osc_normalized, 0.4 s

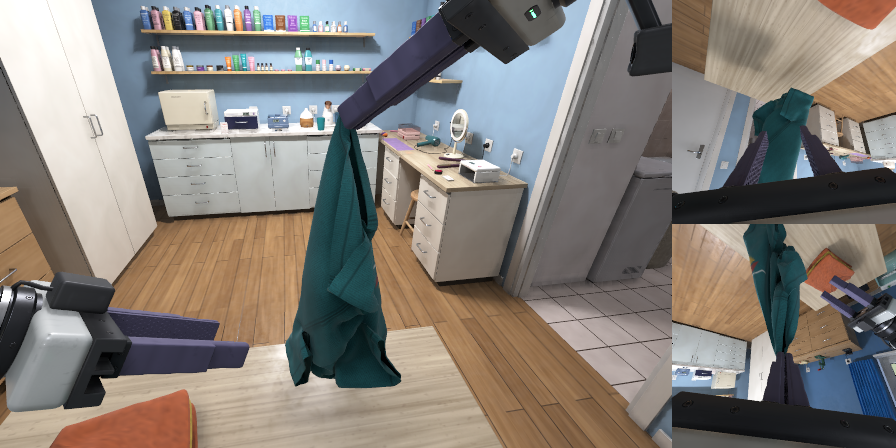R 479 -77 1358, 54 59 -60, -63 76 17, 2. L 423 82 1126, 42 -66 -62, 75 63 -17, 55. Base. Head -8 27. Camera 161 -13 1399, 88 -12 -45, -14 -99 0

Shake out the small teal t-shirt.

[0.000, 0.000, 0.000, 0.000, 0.000, 0.000, 0.99, -0.017, -0.175, 0.208, -0.189, -0.270, -0.258, 0.33, 0.000, 0.000, 0.000, 0.000, 0.000]
